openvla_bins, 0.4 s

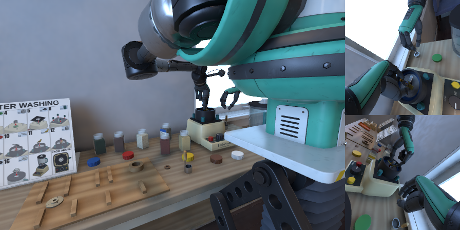R 311 -46 958, -23 94 25, -97 -24 0, 10, tips 15 35 124, 21 59 125, 4 60 125, -12 60 122, -27 62 109. L 171 -44 883, 3 97 24, -36 23 -90, 14, tips 15 -27 124, 15 -67 125, 6 -44 74, -10 -40 66, -21 -39 60. Base. Camera 343, -3 -97 -24

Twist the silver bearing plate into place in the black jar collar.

128 128 128 128 128 128 26 128 128 128 128 128 128 128 128 128 128 128 128 128 128 128 129 130 128 128 138 131 6 129 121 126 129 135 126 128 128 126 128 127 126 128 128 126 128 128 128
